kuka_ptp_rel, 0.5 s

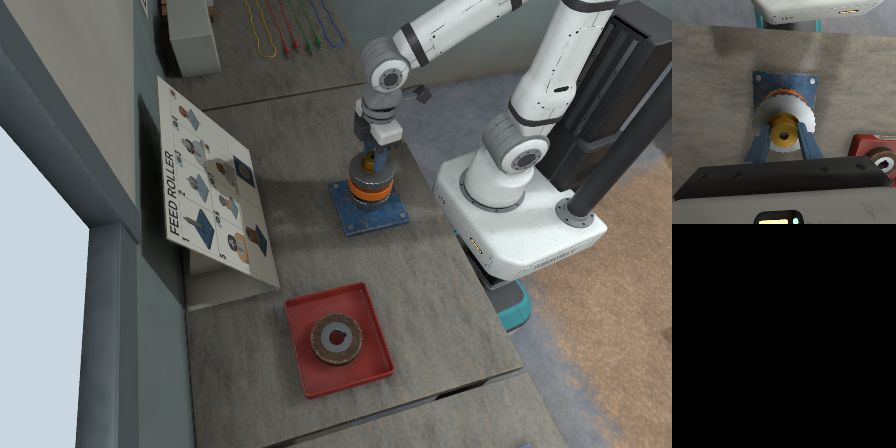R joints 12 -6 128 0 58 168, 381 -68 163, 0 0 -100, 0 100 0, 37. Torso joints 430. Base. Camera 709 458 806, -24 -52 -82, -91 40 1

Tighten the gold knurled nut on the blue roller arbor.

PTP_REL {A1 -0.10, A2 0.17, A3 0.09, A4 -0.13, A5 -0.41, A6 -51.35}
GRIP(52.3)
